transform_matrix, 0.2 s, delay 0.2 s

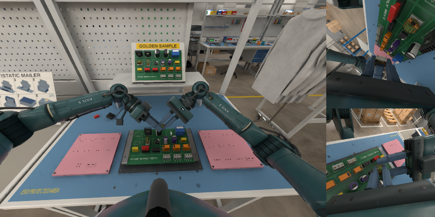R 423 -9 140, -35 73 -58, 36 68 64, 11. L 420 6 135, -33 -74 -59, 87 0 -50, 28. Base. Camera 115 -3 479, 78 -2 -63, -3 -100 0
right matrix: -0.863 0.361 -0.353 0.423 -0.017 0.678 0.735 -0.009 0.504 0.640 -0.580 0.140; gripper: 0.011
left matrix: -0.372 0.866 -0.334 0.420 0.674 0.005 -0.738 0.006 -0.638 -0.500 -0.586 0.135; gripper: 0.028
base: 0.000 0.000 0.000

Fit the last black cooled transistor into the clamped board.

right matrix: -0.863 0.361 -0.352 0.423 -0.016 0.678 0.735 -0.009 0.504 0.640 -0.579 0.140; gripper: 0.000
left matrix: -0.372 0.866 -0.334 0.421 0.674 0.004 -0.738 0.010 -0.638 -0.500 -0.585 0.138; gripper: 0.039
